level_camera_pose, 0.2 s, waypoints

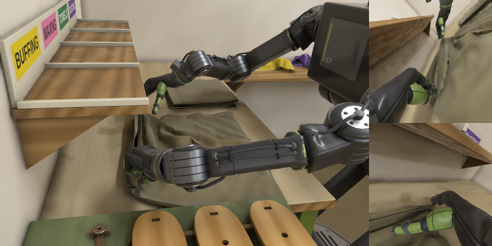R -98 413 942, -31 93 -21, -83 -17 53, 96, tips 74 -12 108, 21 104 125, 8 96 127, -12 106 122, -28 104 102. L -78 446 589, -32 92 24, 50 38 -78, 0, tips 15 -46 123, 26 -50 126, 6 -51 126, -10 -43 56, -22 -42 51. Base. Camera 477, 2 44 90, 100 -5 0
R476603486469593479417483553096t500500500i500500500m500500500r500500500l500500500 L480611397468592524550538422000t500500500i500500500m500500500r500500500l500500500 B500500500

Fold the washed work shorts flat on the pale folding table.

R475603488468593481418483554095i500501500m496511499l501500499 L480612396468592523551537423000t506465479i491521489m498521487
